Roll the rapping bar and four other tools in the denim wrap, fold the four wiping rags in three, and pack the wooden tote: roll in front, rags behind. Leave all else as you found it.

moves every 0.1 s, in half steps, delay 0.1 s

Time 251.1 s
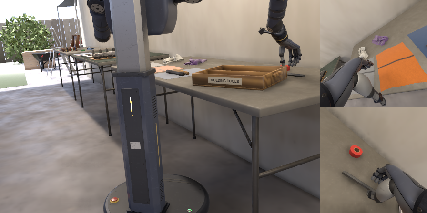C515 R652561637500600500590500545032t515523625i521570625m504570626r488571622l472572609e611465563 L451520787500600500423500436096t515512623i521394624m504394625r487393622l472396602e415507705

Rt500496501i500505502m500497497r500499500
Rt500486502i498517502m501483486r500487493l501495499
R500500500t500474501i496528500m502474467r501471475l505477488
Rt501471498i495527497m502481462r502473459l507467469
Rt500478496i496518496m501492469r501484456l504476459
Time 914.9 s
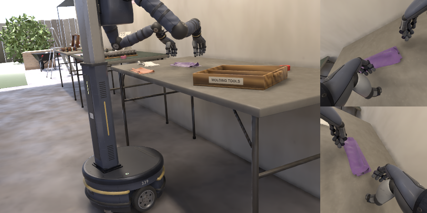C515 R555552767495600502537500593052t515513625i521580625m504580626r487580622l472582609e522510668 L514552793504600496430500429051t515486625i521420625m504420625r487420622l472418609e422525802

R489502521500492500500 L504500532500530500500
R491502521500492500500 L502502532500530500500
R491502521500492500500l500499500 L504500532500530498500t500498500r500501500l500501500e484480549
R489502519502492500500 L504500534500530498500t500499500
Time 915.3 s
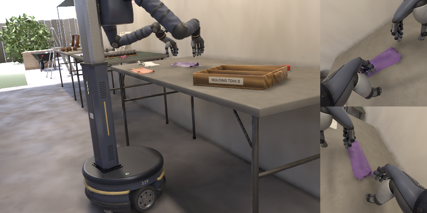C515 R553552771495600501532500595050t515514625i521579625m504579626r487580622l472582609e523510672 L515552800503600496416500446050t515486625i521421625m504421625r487420622l472418609e418522811

R489502519502492498500 L506500534500530500500
R491500521500492498500 L506502532500530500500
R491500521500492500500t500501500r500499500 L504502532500530500500t500499500
R491502521500492500500i500499500m500499500 L502504534500530500500m500501500
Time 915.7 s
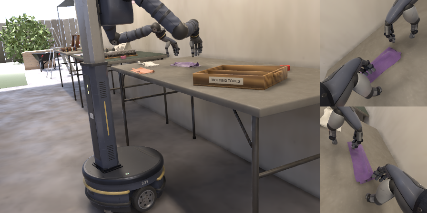C515 R551552776496600502526499597050t515514625i521579625m504579626r487580622l472581609e523511675 L517553807502600495406500466049t515485625i521421625m504421625r487421622l472419609e416518821

R489502519500492500500 L502502532500532498500l500501500
R491500519500492500500 L502502532500532498500i500501500
R491500519500492500500 L502500532500530500500
R489502521500492500500 L502502532500530500500
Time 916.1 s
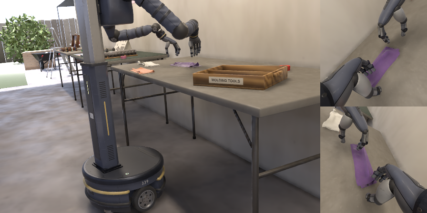C515 R549553780496600501520500598048t515515625i521579625m504578626r487579622l472581609e524511679 L517553814501600495401501489048t515485625i521421625m504422625r487421622l472419609e414512828

R489502521500492500500t500501500m500499500r500499500l501499500 L504502532500530500500t500499500r500501500
R491502519500492498500i500499500 L504502534500530500500
R489502519502492498500 L504500532500530498500
R489502519502492500500 L504500532500530498500
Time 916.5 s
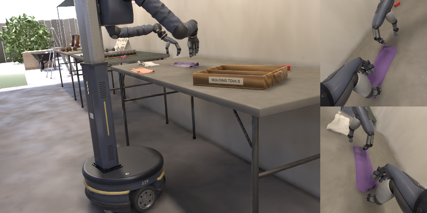C515 R547553784496600501514500599047t515516625i521578625m504578625r487579622l473581609e524511683 L518554821500600495401500511047t515484625i521422625m504422625r487421622l472419609e415507834

R491500519500492500500l500499500 L504500532502530500500t500499500l500501500
R491500519500492500500 L504500532502528500500t500500499i500501500m500501500
R491502519500492500500 L504500530500526500500t500501500
R493502513500494500500 L502500522500520500500t500501500
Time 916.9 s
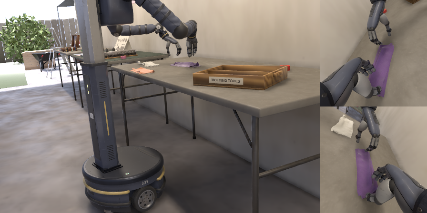C515 R545554788496600501508499600047t515516625i521578625m504578625r487578622l473580609e524510687 L519554827500600496405501532046t515483624i521422625m504422625r487421622l472420609e418502837

R497500508 L501500512500512500500
L500500506500506500500
hold
hold
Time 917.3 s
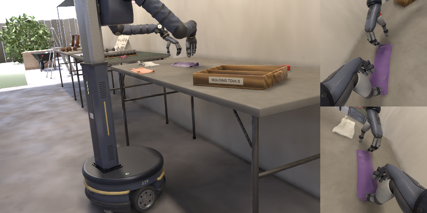C515 R544554790496600501506499600047t515516625i521578625m504578625r487578622l473580609e524510689 L519554830499600496408501540047t515484624i521423625m504423625r487421622l472420609e420501838

hold
R498504500500496500500 L500504500500504500500
R498508500500492500500t500501500r500499500 L500508500500508500500t500499500r500501500
R498514502500486500500i500499500 L500514500500514500500
R498520504500480500500r500499500l500499500 L500522502500518500500l500501500
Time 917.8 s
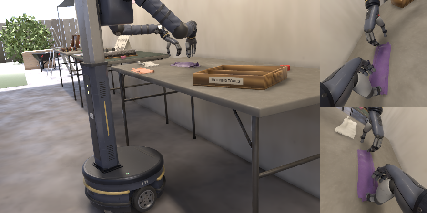C515 R544555790496600501502499600046t515516625i521578625m504578625r487578622l473580609e524510689 L519555830499600496410501544046t515484624i521423625m504423625r487422622l472420609e421501837

R498524504500476500500i500499500m500499500 L502526502500522500500t500495500i500503500m500502500
R498526504500474500500t500501500r500499500 L504528502500526500500t500499500i501500500m500501500r500501500
R496526504500474500500i500499500 L504528502500526500500t500496500i500502500m500502500
R496526504500476500500 L502528502502526500500t500501500i500500501m500501500
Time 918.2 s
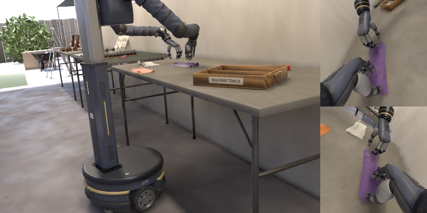C515 R543560791496600500484499599045t515517625i521577625m504577625r487577622l473579609e525509693 L520561830498600496419501558043t515481624i521424625m504424625r487423622l472421609e425501835

R496526502500476500500m500499500 L502528502502524500500i500501500
R496528502500478500500 L500528502500522502500
R498528502500482500500 L500528502500516500500m500499500
R500528500500488500500 L500528502500512500500
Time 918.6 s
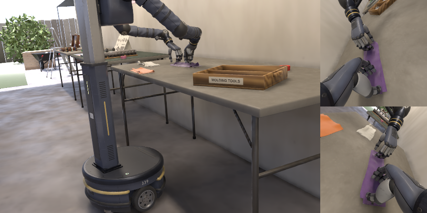C515 R543566791496600499468499595044t515517625i521576625m504576625r487577622l473579609e525509698 L520567831497600497430500571042t515482624i521425625m504425625r487423622l472421609e432501832

R500522500500492500500 L500522500500508500500
R500514500 L500512500
R500506500 L500506500
hold
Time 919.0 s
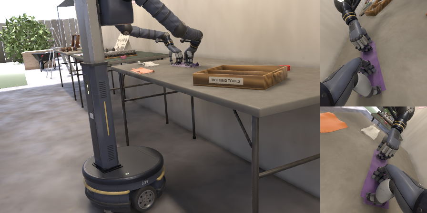C515 R543570791496600499463499593044t515517625i521576625m504576625r487577622l473579609e524509701 L520571831498600497433501575043t515482624i521425625m504424625r487423622l472421609e436501830

hold
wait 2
R500502500 L500504500
R500506500 L500506500
R500508500 L500508500
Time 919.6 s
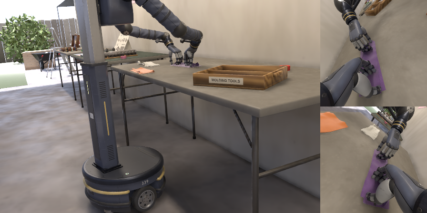C515 R543571791496600499463499593044t515517625i521576625m504576625r487577622l473579609e524509701 L520571831498600497433500575043t515482624i521425625m504424625r487423622l472421609e436502830

R500508500 L498508500
R500508500
R500510500t500501500
Li500499500
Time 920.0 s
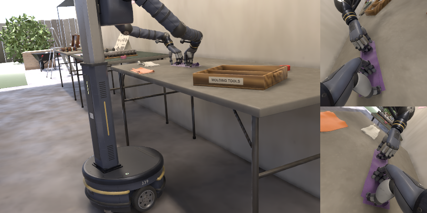C515 R543571791496600499463499593044t515517625i521576625m504575625r487577622l473579609e523509701 L520571831498600497433500574043t515482624i521425625m504424625r487423622l472421609e437502829

Rm500501500 L498510500
R500508500
Rr500496500l500496500 L500508500r500504500l500504500
R500508502t501508499i500496500m500498500r500494500l500493500 Lt501493499i500503500m500502500r500506500l500506500
R498508504t501514498i500493499m500496500 L502510498t501486498i499507499m500503499
R498508504t501519496i500491498m500495499r500497500 L504508496t501482497i499509499m500504499l500503500
R498508504t501515497i500492499m500495499r500497500l500497500 L502508496t501485497i500508498m500505499r500503500l500503500
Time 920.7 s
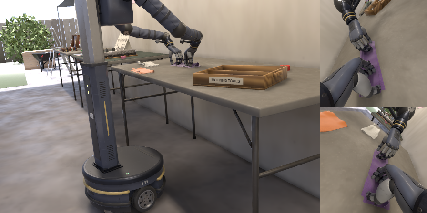C515 R543571792497600499463500593036t515522624i521573625m504573625r487572622l473573609e523509702 L521571831498600498433500575036t515478624i521427625m504426625r487428622l472426609e437502829

Rt501510498i500493499m500495499r500496500l500496500 L502508496t501489498i500507499m500505500r500504500l500504500
R498506502t500506499m500495500r500495500l500496500 L502506498i500507499m500505500r500504500l500504500
R498508502500500500500t500504499i500495499m500495500r500495500l500496500 L502506498t500495499m500504500r500504500l500504500
R500508504t500504499i500495499m500496500r500496500l500496500 L502508498498500500500t500495499i500506499m500504500r500504500l500504500
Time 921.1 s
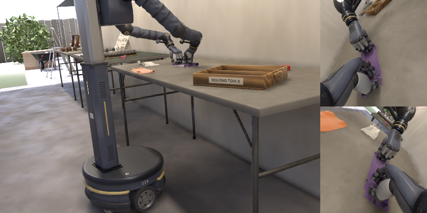C515 R542572793496600500463499593014t516538621i521565624m504568624r487567622l473569609e523509702 L521572830498600497433501575015t516463621i521434624m504431624r487432622l472430609e438502829

R500508502m500496500r500497500l500496500 L502508498t500495499i500505499m500504500r500504500l500504500
R500508502500500500500t500504500i500496500r500497500 L502508496i500505499m500504500
R500508502l500498500 L502508496t500496499r500503500l500503500
R498510502t500504499i500496500m500498501r500497500l500498500 L502508496t500496499i500504500m500503500r500503500
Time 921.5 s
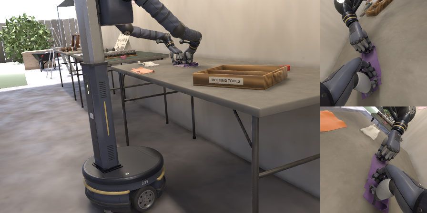C515 R542572794496600501463498593007t516540621i521561623m504563623r487563622l472564609e522509703 L522572829499600496433502575007t517460621i521440623m504435624r487437622l472435609e438502828

R498510502t500505498i500496499m500497500r500497500l500497500 L502508498500500500500t500495499m500503500l500502500
R498510504500500502500m500497500 L504508498i500503500r500502500l500502500
R498510504t501506498i500496499r500498500l500498500 L504510496t500494498i500503499m500502500r500502500l500503500
Li500504499m500503500r500502500
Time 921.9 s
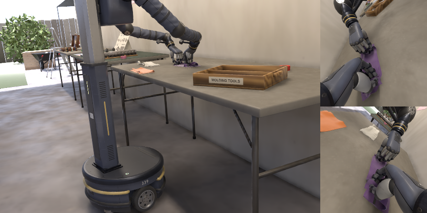C515 R541572795496600501463497593004t516541621i521558623m504560623r487559622l472561609e522509704 L523572828499600496433502575004t517459621i521442624m504439623r487440622l472438609e439502828

R500508502m500498500l500499500 L502508498t500493498
Rr500499500l500499500 Lr500501500
R500510500i499496499 L500510500m500502500r500502500l500501500
Rt500507498 Lt500492497i500504499l500502500
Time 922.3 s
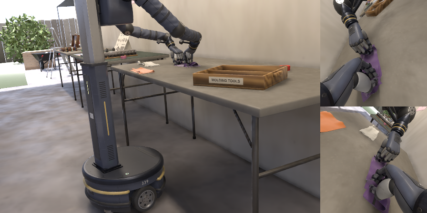C515 R541572796496600502463497593003t516540621i521558623m504559623r487558622l472560609e522509705 L523572828499600496433502575002t516459621i521443624m504441624r487442622l472440609e439502827

Rl500499500 Lm500502500
Rm500498500r500499500 Li500505499
Rt501508498 Lm500502500r500501500
Ri500495499
Lm500502500l500501500
Rt501508497m500497500r500499500l500499500 Lt501491497r500501500
Rt501509497i500494498 Li499505498
Lm500502499
R500510498m500497499r500499500l500499500 L498508502m500503499l500501500
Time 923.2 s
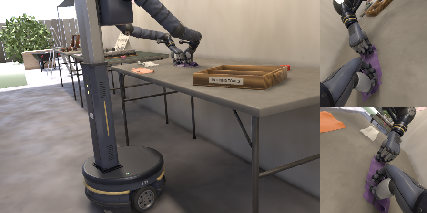C515 R541572796496600502463497593003t516540622i521558624m504559624r487556622l472558609e522509705 L523572828499600496433502575000t516458622i521444624m504442624r487445622l472443609e439502827

R500508498498500500500 L500504502
R500502500496500498500 L500498500m500502500
R500494500496500496500 L500492498502502500500r500501500
R498484500r500499500 L500484498i500506498
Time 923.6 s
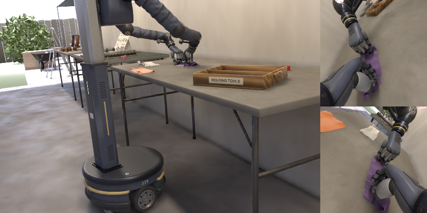C515 R541571796497600500463498593002t516541622i521557624m504558624r487555622l472557609e522509704 L523571828499600496434502575000t516458622i520443624m504443624r487445622l472444609e439502828

R498476500498500498500t501509497m500497499 L502476498502500500500t501491497
R498472500i500494498l501499500 L500472498
R500472500m500497499 L500472500m500502499
R500476500i500493498 L498478502i500507498r500501500l500501500
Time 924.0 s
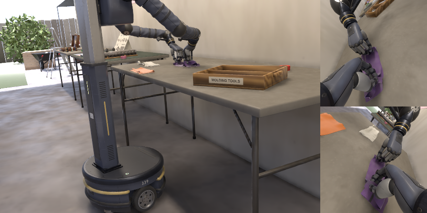C515 R541566796498600499463500593001t516541622i521558624m504558624r487555622l472557609e524508703 L523566827499600498434501575000t516457622i521443624m504443624r487446622l472444609e437501830

R500484500t501509496r500499500 L500484500
R500490500m500496499 L500492500
Rt501510496i499493498
L500498500i499507498
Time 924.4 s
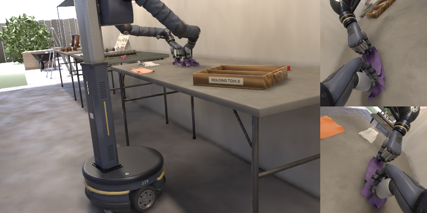C515 R541563796498600499463500593001t516541622i521557624m504557625r487554622l473556609e525507702 L523564828499600498434501575000t516457622i521443624m504444624r487447622l472445609e436501831

Rl500499500
Rr500499500 Lt500490497
Ri500493498 Lt501490496i500508497m500502500r500501500
R500496502 L500496500l501501500
R500490502 L502488500t501489496
R500480502t501511496 L502476500
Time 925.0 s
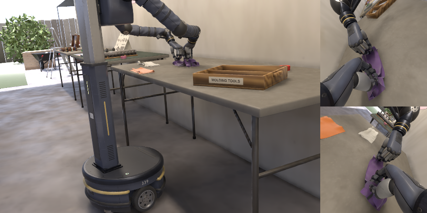C515 R541563796498600499463500593001t516541622i521557625m504557625r487553622l473555609e525507703 L523563828499600498434501575000t516457622i521444625m504445624r487447622l472445609e436501831

R500470502i499493497l500499500 L502468502502500500500l500501500
R500460502 L502460500i499509497m500502499r500501500
R498454500502500500500m501496498 L500454498500498500500
R494450496502502500500m501496499 L494450494
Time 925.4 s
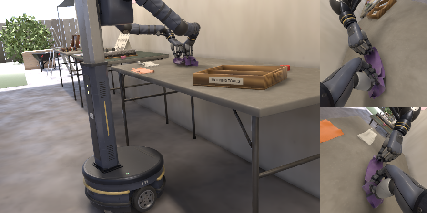C515 R541557796498600499463500593001t516541622i521557625m504557625r487553622l473554609e526506702 L524557828499600499434500575000t516457623i521443625m504445624r487448622l473446609e435499833

R487446491500506500500 L485446491500496500500
R481446487500506500500 L481444487500494500500
R477444488500506500500 L475446488500492500500e466486525
R475446488500508500500 L475448486498492500500
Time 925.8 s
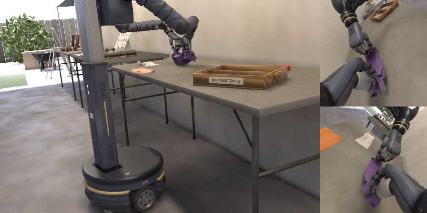C515 R539546795498600500466499594001t516541622i521557625m505557625r487553622l473554609e528505698 L521545826499600499431500573000t516457623i521443625m504445624r487448622l473446609e430497837

R477448488500508500500 L477450486498494500500
R483462489 L483460489500496500500
R491472493500502500500 L489474493500496500500
R496486496 L494488496
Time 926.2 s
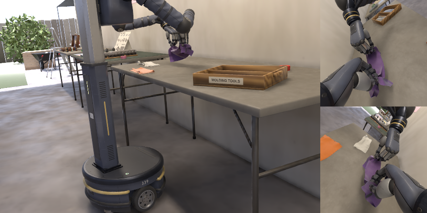C515 R534535793499600500470499596001t516541622i521557625m505557625r487553622l473554609e530503694 L517535823500600498428501570000t516457623i521443625m504445624r487448622l473446609e424495841

hold
hold
R500500500
hold
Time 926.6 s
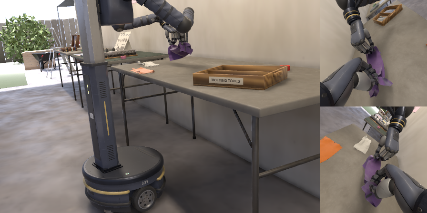C515 R533534792499600500471499596001t516541622i521557625m505557625r487553622l473554609e530503694 L516534823499600498427501569000t516457623i521443625m504445624r487448622l473446609e423494842

hold
hold
hold
hold
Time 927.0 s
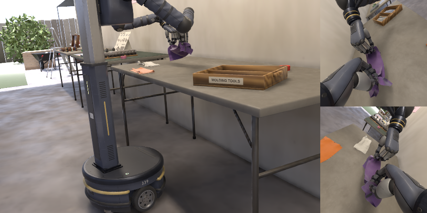C515 R533534792499600500471499596001t516541622i521557625m505557625r487553622l473554609e530503694 L516534823499600498427501569000t516457623i521443625m504445624r487448622l473446609e423494841

R498496498500502500500 L500494498
R496488496 L498488496500498500500
R494478494500504500500 L494478496500496500500
R489468493500506502500 L492470495500496500500
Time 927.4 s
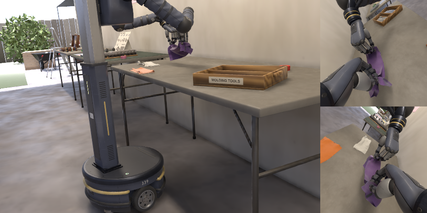C515 R533533792499600500472499596001t516541622i521557625m505557625r487553622l473554609e530503694 L516533823499600498427501568000t516457623i521443625m504445624r487448622l473446609e423494842

R487466493 L489466493500496500500
R490468495500504500500 L489468493500496500500
R494476496500504500500 L494474494500496500500
R496484496 L496482496
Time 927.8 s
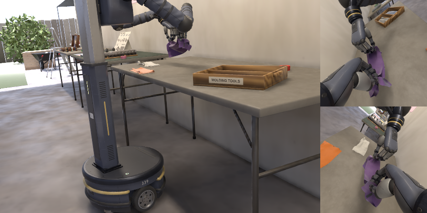C515 R531526790498600501475499597001t516541622i521557625m505557625r487553622l473554609e532502693 L514526821500600498425501566000t516457623i521443625m504445624r487448622l473446609e421492843

R498492498500502500500
hold
hold
hold
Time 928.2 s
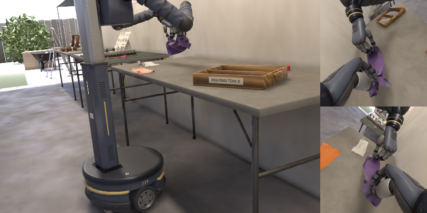C515 R530524790498600501477499597001t516541622i521557625m505557625r487553622l473554609e532501693 L513524821500600498424501565000t516457623i521443625m504445624r487448622l473446609e420492844

hold
B500500505
B500500513
B500500522
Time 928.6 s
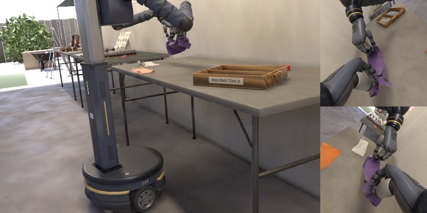C515 R530524790498600501476499597001t516541622i521557625m505557625r487553622l473554609e532501693 L513524821500600498424501565000t516457623i521443625m504445624r487448622l473446609e420492844

B500500529
R498500502 L496500502 B500500536
R498500502 B500500543
B500500550
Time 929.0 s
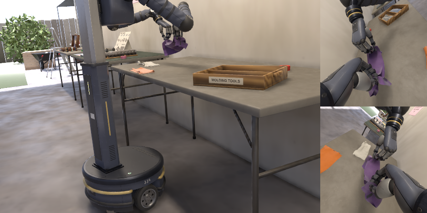C515 R524524799498600500469499595001t516541622i521557625m505557625r487553622l473554609e534501702 L504524828500600498419501559000t516457623i521443625m504445624r487448622l473446609e410492843

R498498500 B500500556
L498500502500498500500 B500500561
B500500566
R498500502 B500500571
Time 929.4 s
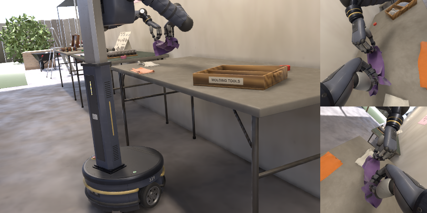C515 R510524815498600500454499589001t516541622i521557625m505557625r487553622l473554609e535501721 L486524840500600498410501544000t516457623i521443625m504445624r487448622l473446609e390492840

B500500576
R498498500500498500500 B500500579
B500500582
L498498498 B500500584
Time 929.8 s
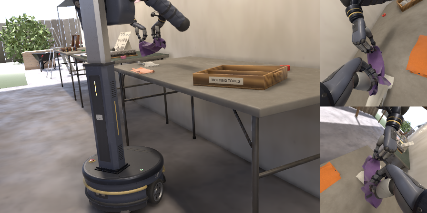C515 R486524832498600500435499576001t516541622i521557625m505557625r487553622l473554609e532501746 L457524852500600498403501523000t515457623i521444625m504445624r487448622l473446609e364492830

B500500585
B500500586
B500500586
B500500585
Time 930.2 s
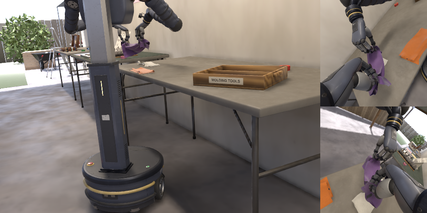C515 R456524845498600499418499557001t516541622i521557625m505557625r487553622l473554609e521501773 L423524857501600498400501498000t515457623i521444625m504445624r487448622l473446609e338492813

B500500583
B500500581
B500500578
B500500575
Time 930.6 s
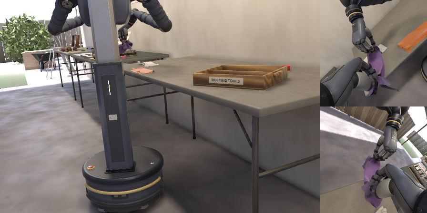C515 R424524850498600499406499535001t516541622i521557625m505556625r487553622l473554609e505501796 L389524853501600498403501474000t515457623i521444625m504445624r487448622l473446609e317492789

B500500571
B500500566
R502500500 L502500500 B500500560
B500500554
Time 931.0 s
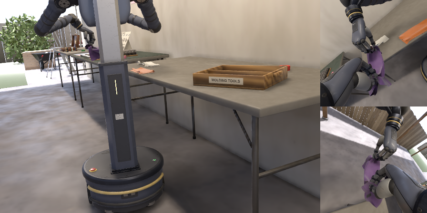C515 R396524848499600498401499515001t516541622i521557625m505556625r487553622l473554609e487501812 L361524843502600499411501454000t515457623i521444625m504445624r487448622l473446609e305492766

B500500547
R502500500 B500500541
L502498502 B500500534
R502500500 B500500527
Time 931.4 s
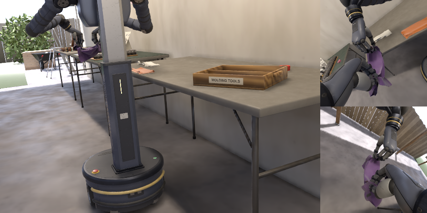C515 R378524843499600498400499500000t516541622i521557625m505556625r487553622l473554609e473501821 L344524833502600499419501442000t514457622i521444625m504444624r487448622l473446609e299492749

R502500500500502500500t500511496 B500500519
L502500500 B500500511
R504500502 L502500502500502500500 B499500504
B494500500
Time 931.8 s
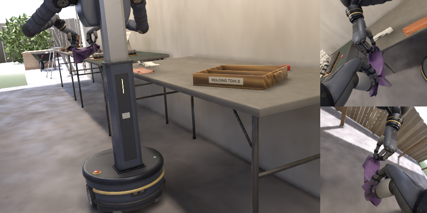C515 R370524840499600498400499495000t516541622i521557625m505556625r487553622l473554609e466501824 L337524829502600499423501437000t514457622i521444625m504444624r487448622l473446609e298492741

Ri500492498 L502500500 B486500499
B476500500
Rt500511496m500496498r500499500 B467500500
Rt500512496 B459500501
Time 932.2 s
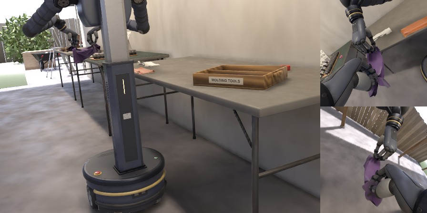C515 R373524836499600498400499495000t516541623i521557625m505556625r487553622l473554609e469501819 L339524825502600499422501437000t514457622i521444625m504444624r487448622l473446609e300492737

Ri499492497l500499500 B451500501
Rm500495498 B445500501
Rt500513495i499491497r500499500 B439500500
B435500501
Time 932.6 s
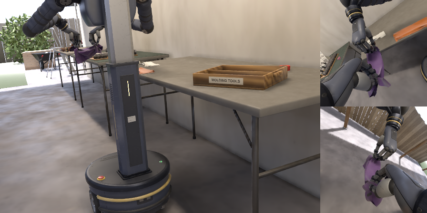C515 R381524817499600498400499495000t516541623i521557625m504556625r487552622l473553609e477501801 L348524806502600499422501437000t514457622i521444625m504444624r487448622l473446609e309492718

B431500501
B429500501
B429500501
Rl500499500 B429500501
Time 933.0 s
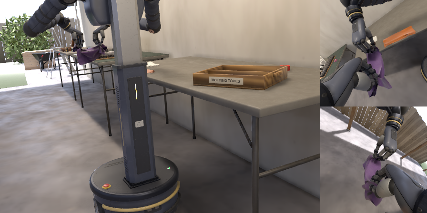C515 R394524791499600498400499494000t516541623i520557625m504556625r487551622l473553609e490501775 L360524779502600499422501437000t514457622i521444625m504444624r487448622l473446609e321492692

B431500501
B434500501
B438500501
B443500501
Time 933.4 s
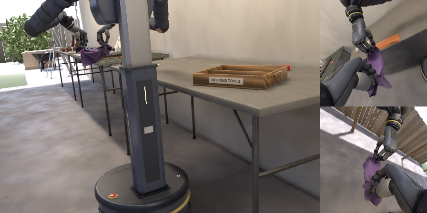C515 R406524764499600498400499494000t516541623i520557625m504556625r487551622l473552609e502501749 L373524753502600499422501437000t514457622i521444625m504444624r487448622l473446609e334492665

B450500501
B457500501
B465500501
B473500500
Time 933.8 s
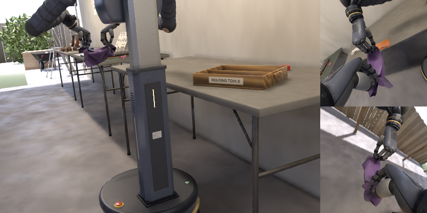C515 R416524744499600498400499494000t516541623i520557625m504556625r487551622l473552609e512501729 L383524732502600499423501437000t514457622i521444625m504444624r487448622l473446609e344492645

B483500500
B492500500
B498500498
B500500492
